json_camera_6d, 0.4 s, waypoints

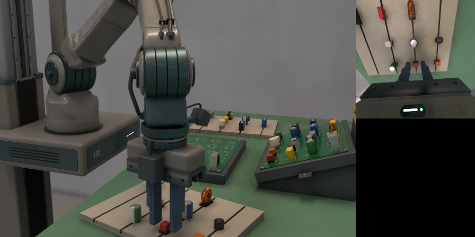R -19 153 602, 0 97 25, 83 14 -55, 28. Camera 327, 1 -97 -24
{"arm": {"position": [-0.019, 0.153, 0.602], "rotation": [0.564, -0.201, 0.801, 0.826, 0.141, -0.546], "gripper": 0.028}}

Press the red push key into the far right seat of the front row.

{"arm": {"position": [-0.019, 0.155, 0.603], "rotation": [0.564, -0.202, 0.800, 0.825, 0.140, -0.547], "gripper": 0.000}}
